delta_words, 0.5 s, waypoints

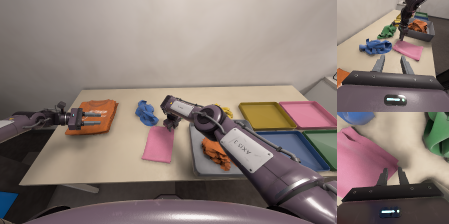R 20 724 448, 0 100 0, 79 0 62, 28. L -389 528 392, 86 42 30, 33 1 -95, 44. Base. Head 0 50. Camera 754, -1 77 64, 100 1 0

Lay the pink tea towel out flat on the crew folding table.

R right 2 down 9 near 3 B500500500
